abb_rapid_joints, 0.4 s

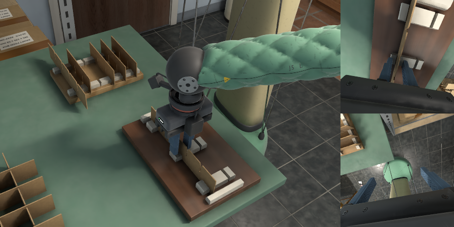R joints 61 42 -80 144 -110 101 -82, 420 -81 239, 0 0 -100, 0 -100 0, 110. L joints 19 77 -46 115 67 -72 -51, 555 516 54, 0 0 -100, -100 -5 0, 24. Torso joints 814. Camera 887 974 696, -39 -60 -70, -87 50 6
T_ROB_R: MoveAbsJ [61.5,41.8,-79.8,144.1,-110.3,101.3,-81.7], vmax, fine, tool0;
T_ROB_R: g_MoveTo 110.0;
T_ROB_L: MoveAbsJ [19.4,76.7,-45.9,114.8,66.5,-72.3,-51.1], vmax, fine, tool0;
T_ROB_L: g_MoveTo 24.2;
Set_torso [813.6];

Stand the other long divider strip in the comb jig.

T_ROB_L: MoveAbsJ [19.6,77.0,-45.7,115.1,66.9,-72.6,-51.1], vmax, fine, tool0;
